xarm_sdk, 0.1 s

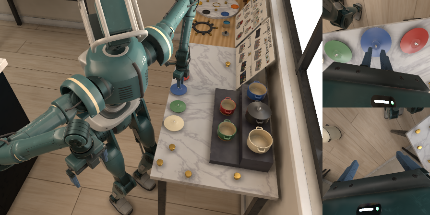R 275 -381 380, 0 0 -100, 0 100 0, 110. L 72 418 56, 0 0 -100, -14 99 0, 23. Base. Camera 737 -598 1216, -41 52 -75, 78 63 1
right.set_servo_cartesian([274.8, -381.2, 379.5, 180.0, 0.0, 180.0])
right.set_gripper_position(850)
left.set_servo_cartesian([72.2, 418.0, 55.5, 179.8, 0.3, -172.0])
left.set_gripper_position(182)
base.move(0.0, 0.0, 0.0)

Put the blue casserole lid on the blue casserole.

right.set_servo_cartesian([274.9, -381.3, 379.7, 180.0, 0.0, 180.0])
left.set_servo_cartesian([68.1, 416.4, 49.5, 180.1, -0.1, -171.5])
base.move(0.0, -0.2, 0.0)
